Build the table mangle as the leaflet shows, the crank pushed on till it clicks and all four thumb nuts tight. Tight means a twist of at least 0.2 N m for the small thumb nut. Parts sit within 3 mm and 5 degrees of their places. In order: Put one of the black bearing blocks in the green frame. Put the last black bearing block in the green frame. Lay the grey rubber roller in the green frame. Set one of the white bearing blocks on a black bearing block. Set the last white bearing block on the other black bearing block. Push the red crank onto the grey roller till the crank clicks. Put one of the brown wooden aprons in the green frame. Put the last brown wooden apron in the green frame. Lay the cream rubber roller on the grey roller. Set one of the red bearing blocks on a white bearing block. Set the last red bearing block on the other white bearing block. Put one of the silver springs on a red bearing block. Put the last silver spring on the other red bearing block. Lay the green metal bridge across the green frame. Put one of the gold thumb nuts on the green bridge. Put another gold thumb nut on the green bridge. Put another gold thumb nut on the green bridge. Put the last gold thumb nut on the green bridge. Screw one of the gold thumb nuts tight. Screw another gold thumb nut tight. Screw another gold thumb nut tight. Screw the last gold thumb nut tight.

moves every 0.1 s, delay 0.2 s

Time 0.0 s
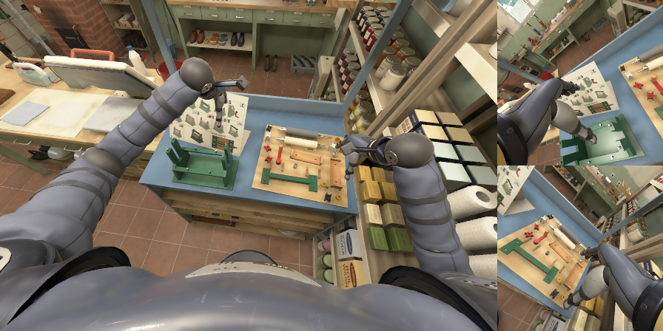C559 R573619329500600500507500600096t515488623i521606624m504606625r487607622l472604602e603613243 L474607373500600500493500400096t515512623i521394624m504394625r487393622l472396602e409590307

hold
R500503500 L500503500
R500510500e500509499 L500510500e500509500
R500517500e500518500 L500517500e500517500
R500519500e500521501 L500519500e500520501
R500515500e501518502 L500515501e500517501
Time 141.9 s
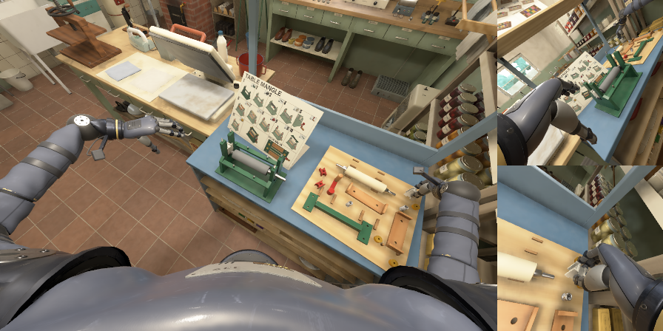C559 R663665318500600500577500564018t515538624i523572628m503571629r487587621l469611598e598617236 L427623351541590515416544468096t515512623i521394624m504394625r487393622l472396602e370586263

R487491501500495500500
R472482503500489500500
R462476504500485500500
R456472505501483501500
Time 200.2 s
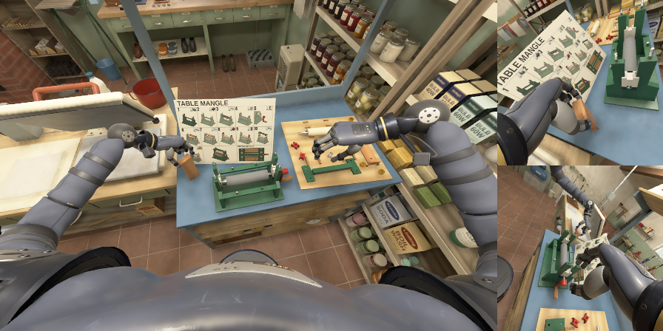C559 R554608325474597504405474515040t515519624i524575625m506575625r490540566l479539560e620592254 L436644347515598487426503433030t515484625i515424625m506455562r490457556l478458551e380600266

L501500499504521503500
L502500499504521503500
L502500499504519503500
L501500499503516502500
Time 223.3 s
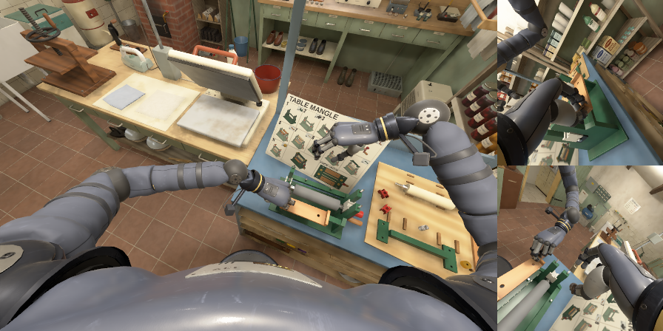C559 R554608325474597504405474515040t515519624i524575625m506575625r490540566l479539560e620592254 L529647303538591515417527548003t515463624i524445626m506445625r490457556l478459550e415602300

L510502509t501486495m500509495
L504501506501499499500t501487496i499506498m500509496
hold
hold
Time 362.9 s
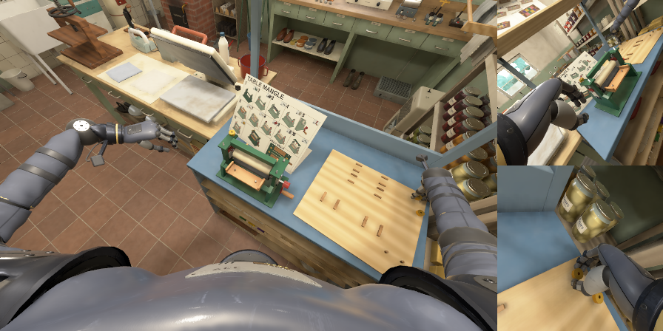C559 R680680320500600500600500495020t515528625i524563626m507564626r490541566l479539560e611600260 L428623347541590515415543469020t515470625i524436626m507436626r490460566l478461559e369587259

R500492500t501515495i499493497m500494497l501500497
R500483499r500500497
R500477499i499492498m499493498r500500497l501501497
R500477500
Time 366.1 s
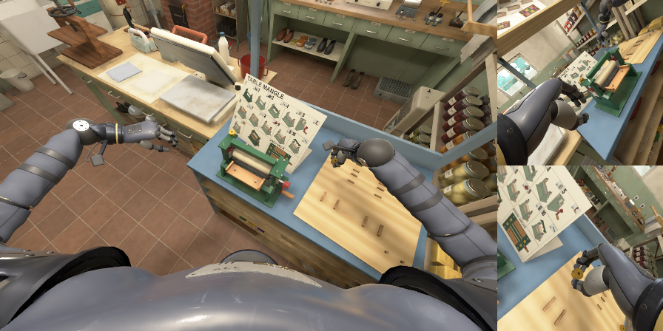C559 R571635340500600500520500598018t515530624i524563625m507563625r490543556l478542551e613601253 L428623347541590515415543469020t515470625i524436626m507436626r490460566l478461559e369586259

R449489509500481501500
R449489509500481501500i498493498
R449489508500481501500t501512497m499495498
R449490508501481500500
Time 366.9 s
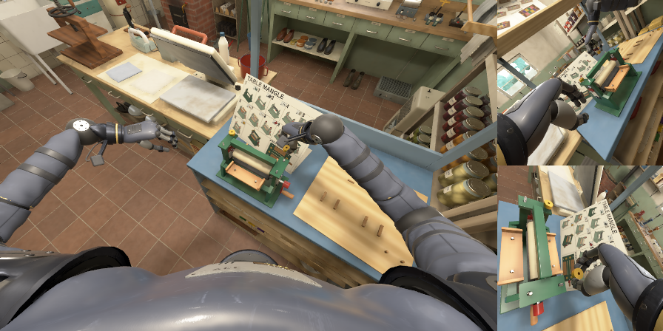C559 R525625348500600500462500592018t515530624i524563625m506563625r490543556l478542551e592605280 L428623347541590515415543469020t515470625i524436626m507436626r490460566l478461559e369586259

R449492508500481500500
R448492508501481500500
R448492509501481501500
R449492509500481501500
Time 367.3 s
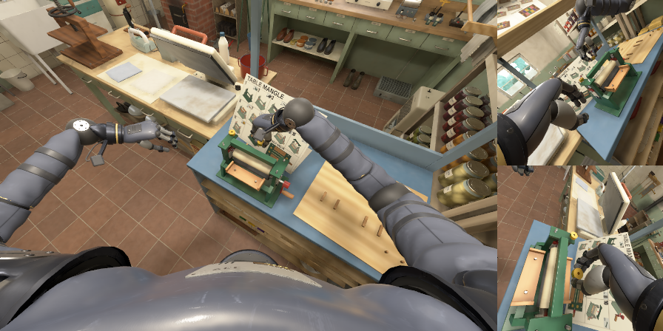C559 R505622352500600499439501579018t516530625i523563625m506563625r490543556l478542551e582603290 L428623347541590515415543469020t515470625i524436626m507436626r490460566l478461559e369586259

R450493508500481501500
R457500507500484501500t500514496
R466507506500487500500
R482513503501493500500
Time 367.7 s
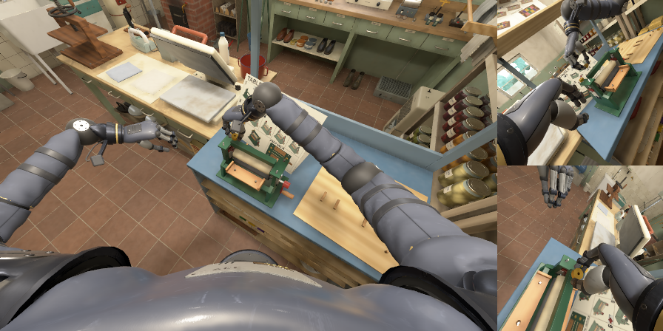C559 R480619356500600500416500555018t516530625i523563625m506562625r490543556l478542551e561596302 L428623347541590515415543469020t515470625i524436626m507436626r490460566l478461559e369586259

R495515500501498501500
R502511499t501512496i499493498m501496498
Rt501509497i499494498m501497498
R501500500
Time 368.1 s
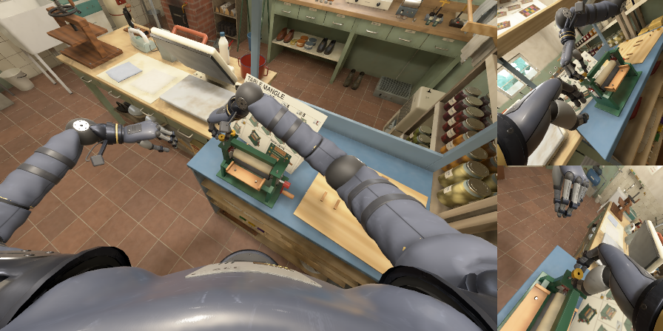C559 R473625358500600500411500546018t515530625i523563625m506562625r490543556l478542551e557596302 L428623347541590515415543469020t515470625i524436626m507436626r490460566l478461559e369586259

Rm500497499
hold
R500502500499500500500
R501505500498500501500
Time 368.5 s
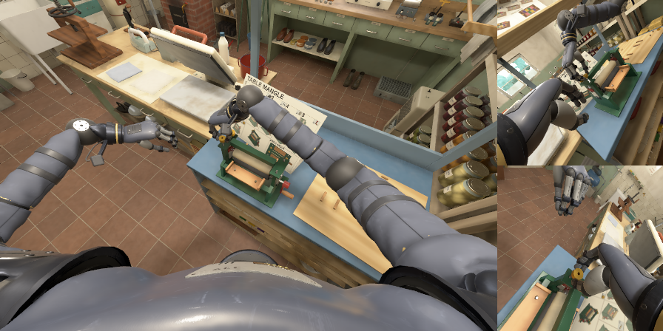C559 R473625358500600500412500547019t515529624i523563625m507563625r490543556l478542551e557596302 L428623347541590515415543469020t515470625i524436626m507436626r490460566l478461559e369586259

R501505500498500501500
R501505500498501500500
R500505500
R499505499500500500500
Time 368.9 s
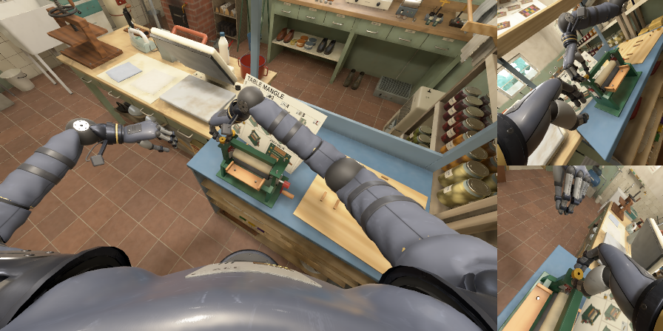C559 R473627358499600498412500547019t515530624i523563625m507563625r490543556l478542551e557597302 L428623347541590515415543469020t515470625i524436626m507436626r490460566l478461559e369586259

hold
hold
hold
R500502500500499500500
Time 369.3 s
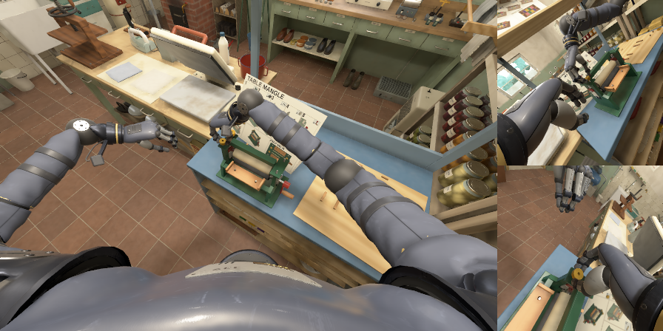C559 R473629358499600497412500547019t515529624i523563625m507563625r490543556l478542551e556597301 L428623347541590515415543469020t515470625i524436626m507436626r490460566l478461559e369586259

R500504500
R500505500500499501500
R500504500500500501500
R499502500500507501500
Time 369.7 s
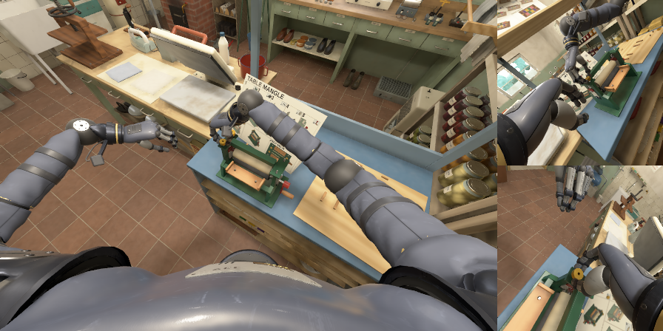C559 R473630358499600497411500546019t515529624i523563625m507563625r490543556l478542551e556598301 L428623347541590515415543469020t515470625i524436626m507436626r490460566l478461559e369586259

R499502500500516500500t502512497
R500502500500528499500t502514497m500496499
R500502500500539499500t503516496i500494499
R499502500500543500500
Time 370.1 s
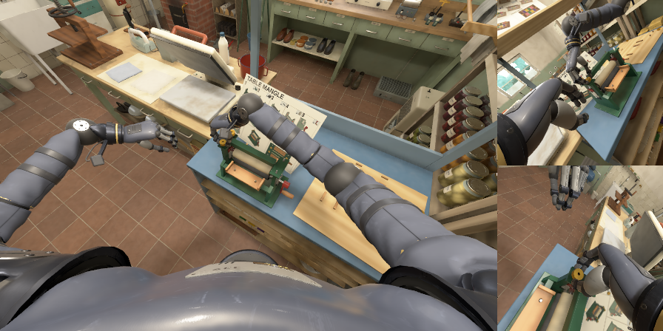C559 R473630358497600497420500561018t514529624i523562625m507563625r490543556l478542551e556601299 L428623347541590515415543469020t515470625i524436626m507436626r490460566l478461559e369586259

R499502500500544500500i499493498m499495498e484502497
R499502500500544500500t503514496e486488510
R499502500501541499500e485481515
R499501500501526499500
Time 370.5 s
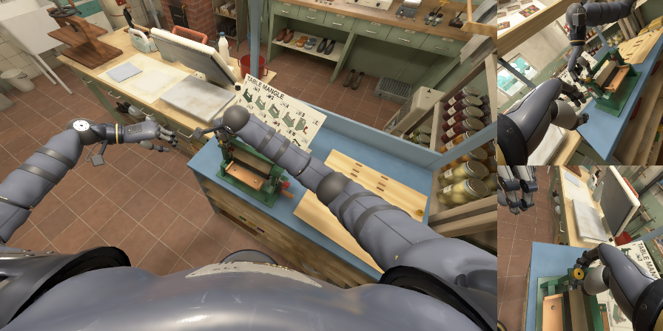C559 R473631358496600499473500596018t514530624i524562625m506563625r490543556l478542551e550602298 L428623347541590515415543469020t515470625i524436626m507436626r490460566l478461559e369587259

Re495494504
R500501500
hold
Rt503511498i499495499m500496499
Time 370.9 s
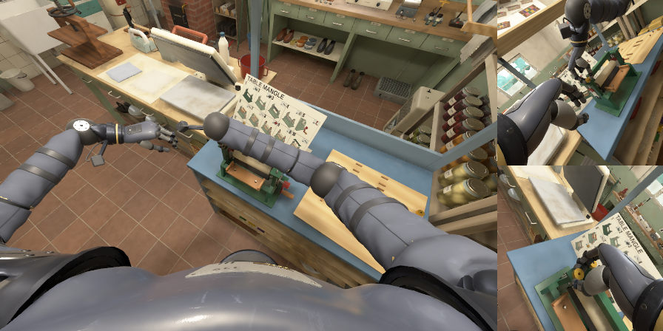C559 R473630358497600501503499600018t514529624i523562625m506563625r490543556l478542551e547598301 L428623347541590515415543469020t515470625i524436626m507436626r490460566l478461559e369587259

Rt501504499i500498499m500499499
R499500501t500499500i500501500m500501500e501495504
Rt500498500i500502500m500502500
R500499500t500497500i500503500m500503500
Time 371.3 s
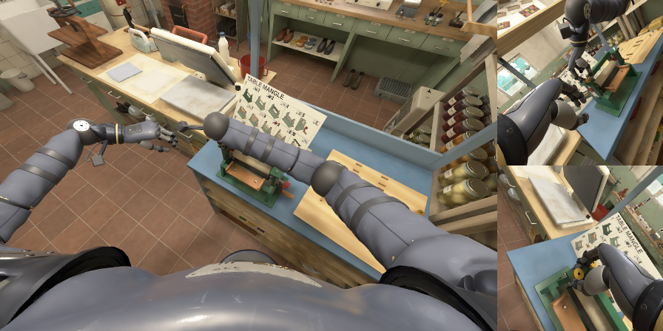C559 R473630358497600501503499600019t514529624i523563625m506563625r490543556l478542551e548597302 L428623347541590515415543469020t515470625i524436626m507436626r490460566l478461559e369587259

R500492500t500496500i500505500m500505500e502492506
R500484500t501494500i500507500m500507500r500498504l501498502e504483512
R501478500i500506500r500499504l501497503e505479514
R501478500r500498507l501498505e504479512
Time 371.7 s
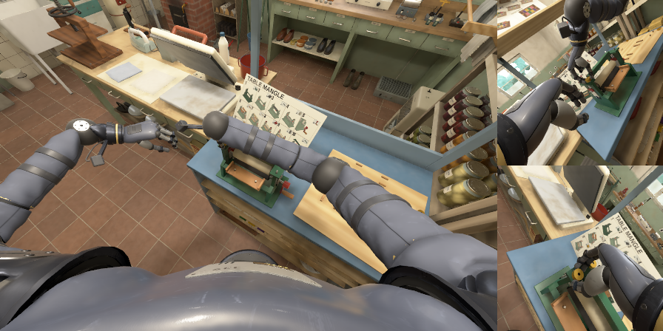C559 R473628358497600501503499600027t513525624i523567625m506567625r490543556l478542551e549593304 L428623347541590515415543469020t515470625i524436626m507436626r490460566l478461559e369586259

R501486500t501499500e503487507
Ri500501500r500500504l500500502e501495503
Rr500500502l500500502
Rr500500502
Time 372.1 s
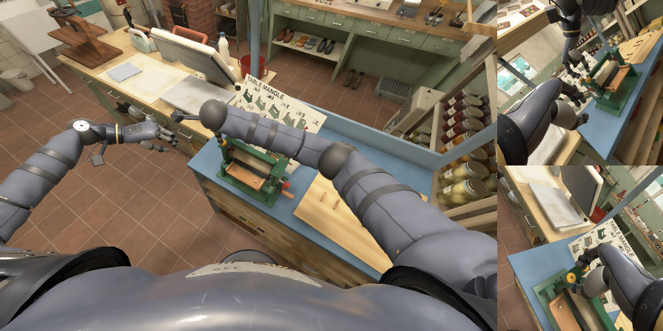C559 R473621358497600501503499600036t514521624i523572625m506572625r490540563l479539556e550587308 L428623347541590515415543469020t515470625i524436626m507436626r490460566l478461559e369587259

Rr500500502l500500502
R503500499499500501500r500500502l500500502
R510501497498500502500e509509495
R521501494497499503500e518518490
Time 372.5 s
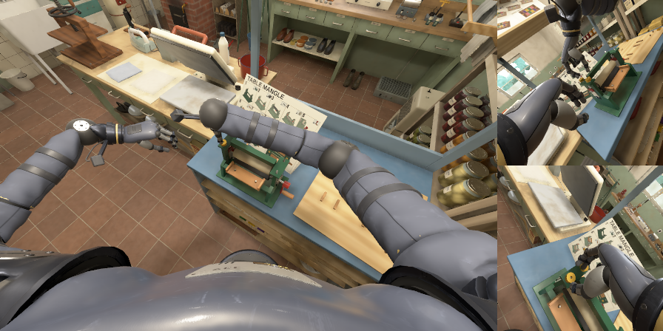C559 R473621357496600500503500600036t515521624i523572625m506572625r490541566l478539558e551588308 L428623347541590515415543469020t515470625i524436626m507436626r490460566l478461559e369587259

R534501492496499504500e528524484
R546500490496499504500e535528478
R557500488497499503500e541529471
R566498487499500502500e544529465
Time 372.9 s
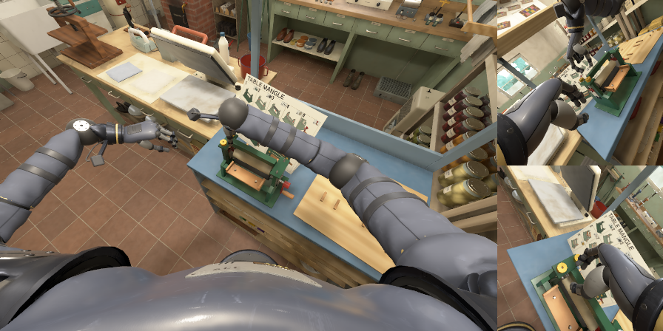C559 R487621354491599495502505600036t515521624i523572625m506572625r490541566l478539559e562597301 L428623347541590515415543469020t515470625i524436626m507436626r490460566l478461559e369587259

R571496485501501500500e544525462
R570495482502501498500e541520461
R564494481503501496500e536513463
R553494482503501495500e529508469
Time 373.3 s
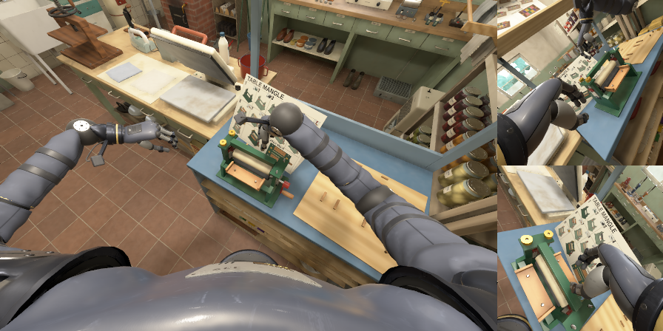C559 R517620347490599496503504600036t515521624i523572625m506572625r490541566l478539559e581608284 L428623347541590515415543469020t515470625i524436626m507436626r490460566l478461559e369587259

R538495485502500495500e521504477
R522497491501500496500e511502487
R508498497
R501499500500500499500
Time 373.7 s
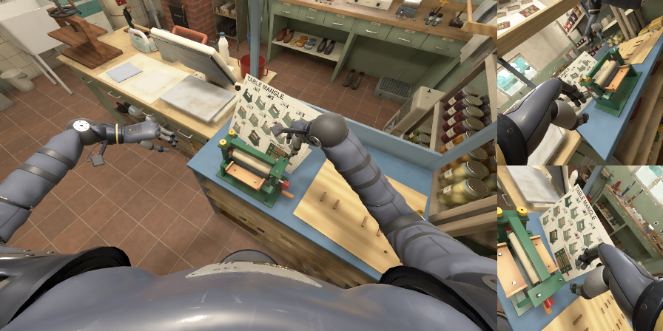C559 R535617341496600501503500600036t515521624i523572625m506572625r490541566l478539559e591611273 L428623347541590515415543469020t515470625i524436626m507436626r490460566l478461559e369587259

hold
hold
R514503496500505500500t500498500i500502500m500503500
R529505492500510500500
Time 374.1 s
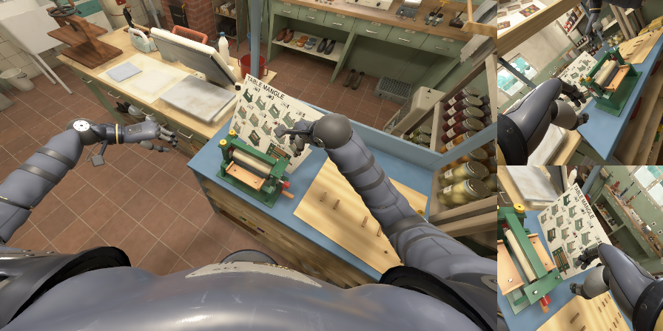C559 R536617340497600501503500600036t515521624i523572625m506572625r490541566l478539559e591611273 L428623347541590515415543469020t515470625i524436626m507436626r490460566l478461559e369587259

R541507489500513500500
R548508487500515500500
R551509486499517500500
R551509486499517499500
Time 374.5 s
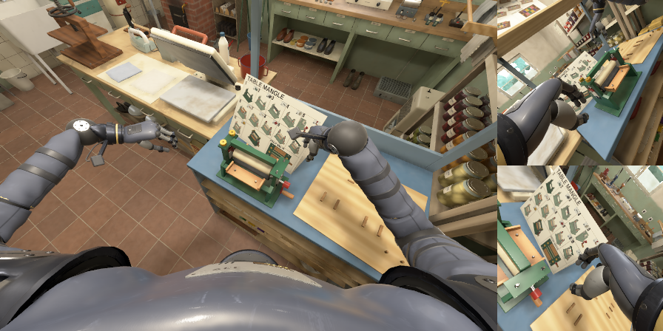C559 R552620336497600501522499597040t515519624i523574625m506575625r490541566l478539559e600611262 L428623347541590515415543469020t515470625i524436626m507436626r490460566l478461559e369587259

R550510487500517499500
R550511487500517499500e521489467
R550512486499517499500e520488468
R550512487499516500500
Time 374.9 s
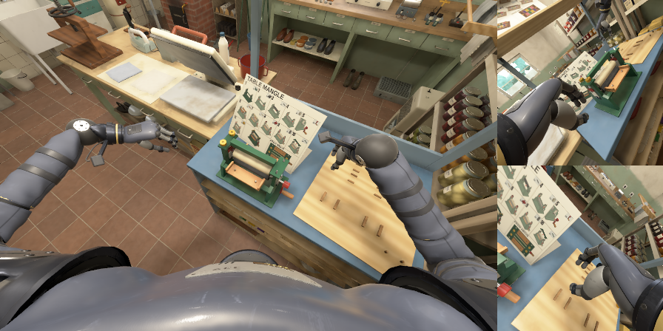C559 R572624331497600501544500590040t515519624i523574625m506575625r490541566l478539559e607609251 L428623347541590515415543469020t515470625i524436626m507436626r490460566l478461559e369587259

R550514487500516500500
R550515487500517499500
R549515487499517499500
R548516487499516499500
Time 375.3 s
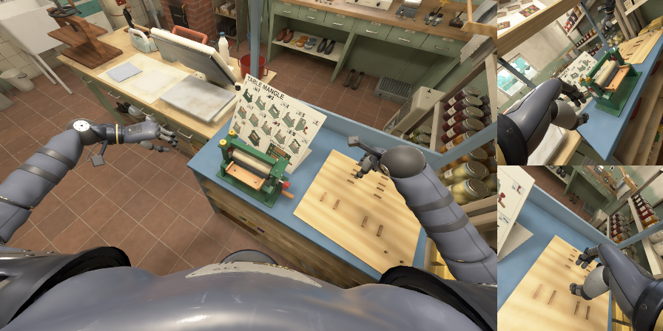C559 R597631324498600501568501573040t515519624i523574625m506575625r490541566l478539559e615603233 L428623347541590515415543469020t515470625i524436626m507436626r490460566l478461559e369587259

R549517487500516499500
R549518487500516499500e502496484
R548518487500516499500e501497488
R548519487499516499500e498500491
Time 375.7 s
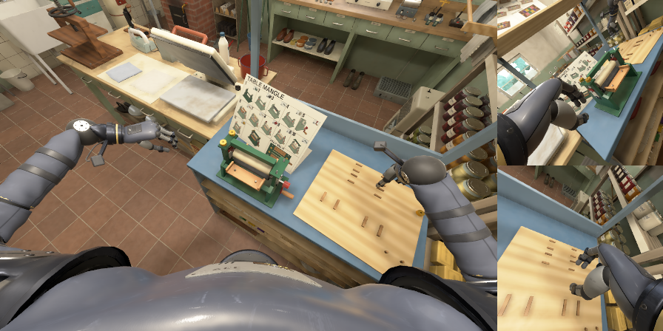C559 R619638318498600501584501555040t515519624i523574625m506575625r490541566l478539559e616601225 L428623347541590515415543469020t515470625i524436626m507436626r490460566l478461559e369587259

R547521487499516499500e497502495
R547521488500516499500e497503498
R547521488500516499500e497503501
R546522488500515499500e498503505
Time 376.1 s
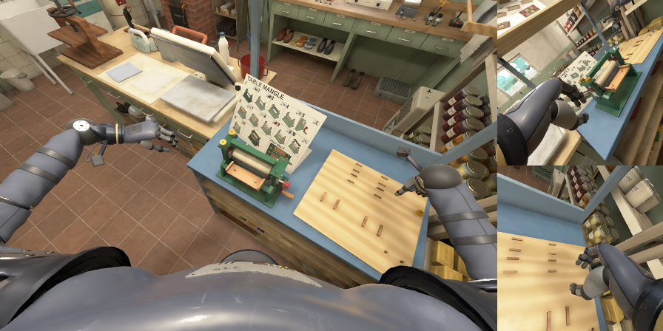C559 R640647312499600501595501532040t515519624i523574625m506575625r490541566l478539559e615601222 L428623347541590515415543469020t515470625i524436626m507436626r490460566l478461559e369587259

R546523488500515499500e498504508
R546523488500516500500e499504512
R545523488500515499500
R541524490499513499500
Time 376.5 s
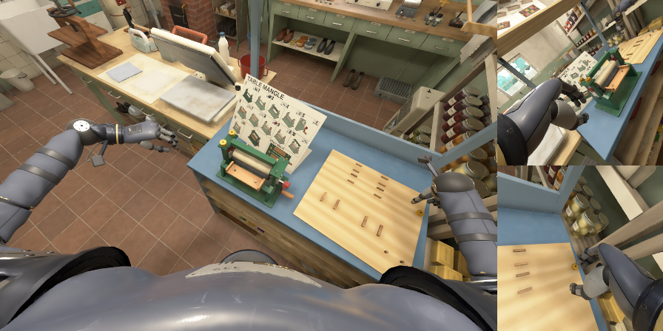C559 R661658306499600500600501509040t515519624i523574625m506575625r490541566l478539559e614603226 L428623347541590515415543469020t515470625i524436626m507436626r490460566l478461559e369587259

R526523494500509499500
R511520498500504499500
R502512499
hold
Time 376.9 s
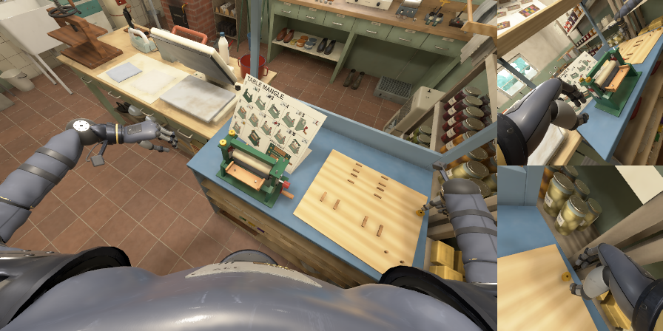C559 R673668302499600500600501495040t515519624i523574625m506575625r490541566l478539559e613605232 L428623346541590515415543469020t515470625i524436626m507436626r490460566l478461559e369587259

hold
hold
R500508502
R500515503
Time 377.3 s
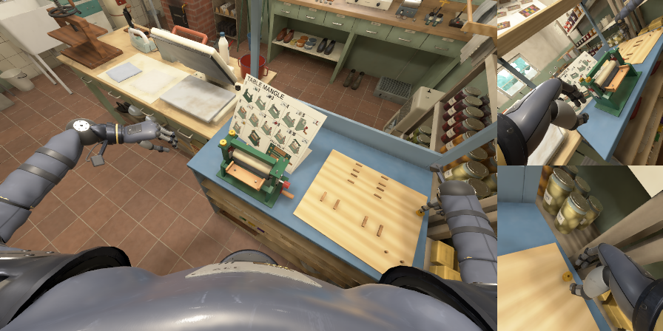C559 R673669303500600500600500495040t515519624i523574625m506575625r490541566l478539559e613605232 L428623347541590515415543469020t515470625i524436626m507436626r490460566l478461559e369587259

R500519502
R499521501
R499518500
R500511500
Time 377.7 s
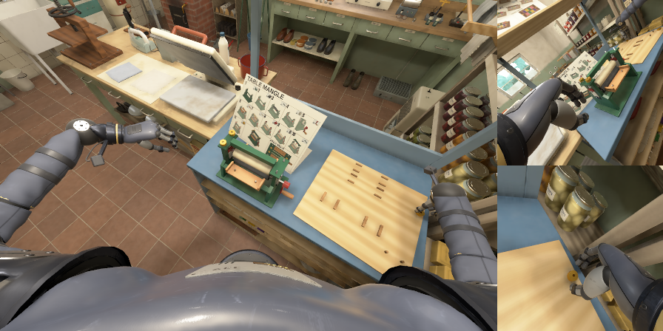C559 R673677303500600500600500495040t515519624i523574625m506575625r490541566l478539559e610607236 L428623347541590515415543469020t515470625i524436626m507436626r490460566l478461559e369587259

R500505500
hold
R500500500
hold
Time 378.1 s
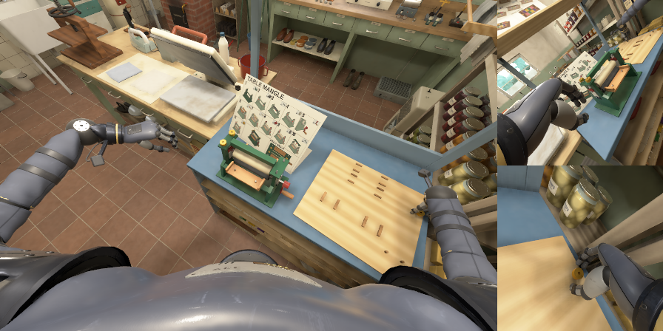C559 R673680303500600500600500495040t515519624i523574625m506575625r490541566l478539559e609608237 L428623347541590515415543469020t515470625i524436626m507436626r490460566l478461559e369587259

Rt500505500i500496500m500497500
Rt500506500m500496500
Ri500496500
Rt500505500i500496500m500496500
Rt500504500i500496500m500496500
Rt500504500i500496500
Rt500504500i500496500m500496500
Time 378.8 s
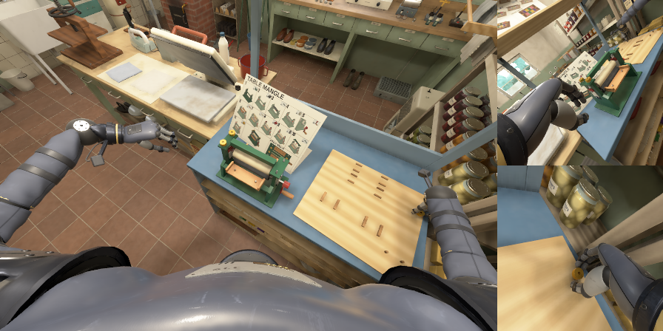C559 R673680303500600500600500495028t515526624i523569625m506570625r490541566l478539559e609608237 L428623347541590515415543469020t515470625i524436626m507436626r490460566l478461559e369587259

Rt500504500i500496500m500496500
Rt500504500i500496500
Rt500499500i500498500m500501500
Rt500505498m500499499r500500499
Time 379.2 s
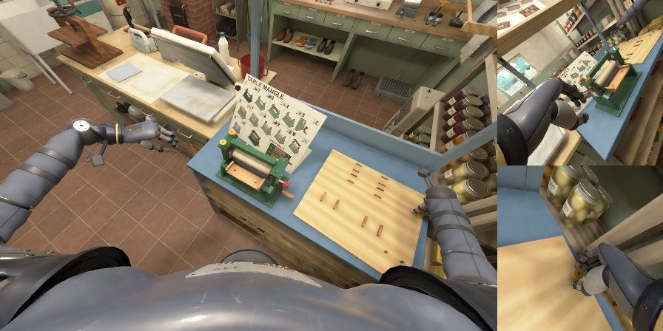C559 R673680303500600500600500495020t515530625i524565625m506566625r490541566l478539559e609608237 L428623347541590515415543469020t515470625i524436626m507436626r490460566l478461559e369587259

Rt501511497i499496499m500496499r500500497l501501498
Rt501513496i499495498m500494498
Rt501509498m500496499r500500497l501501497
R500498500m500495499r500500497
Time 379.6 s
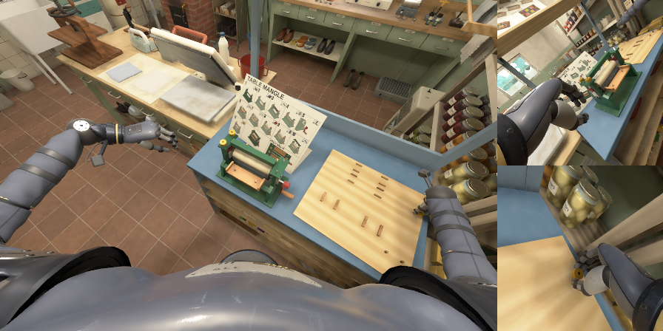C559 R673680303500600500600500495018t515531624i523564626m506566625r490541564l479540558e609608237 L428623347541590515415543469020t515470625i524436626m507436626r490460566l478461559e369587259

R500492500t501509498l500500498
R500484500m500495498r500500497l500500498
R500478500t501510497l500500498
R500476499r500501497l500501498
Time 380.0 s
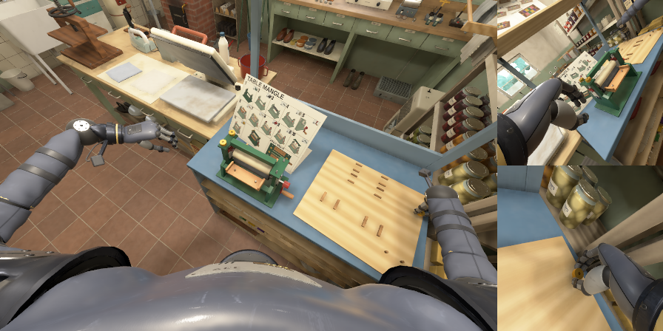C559 R673677303500600500600500495018t515531624i523563625m506565625r490541561l479540556e610607236 L428623347541590515415543469020t515470625i524436626m507436626r490460566l478461559e369587259

R500484500t501511497l500501498
R500495500i500495499m500495498r500501497l500501498e504496498
Rl500501498
Rr500501498
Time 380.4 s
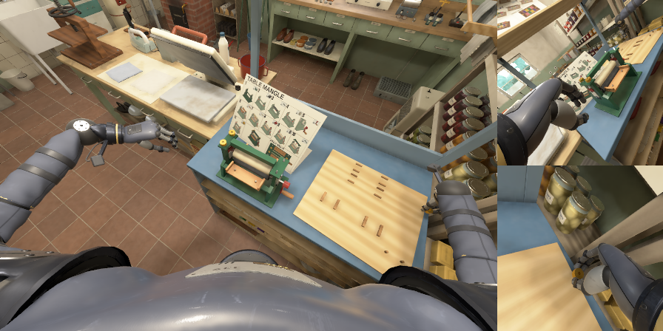C559 R673670303500600500600500495018t515532624i523563625m506565625r490541559l478541553e612606234 L428623347541590515415543469020t515470625i524436626m507436626r490460566l478461559e369587259

R498499501500499500500t501511497m500494498
R488493505500494500500t501512497i499494499r499501499
R476486510500489500500i499494498
R465480514500484500500t501512496
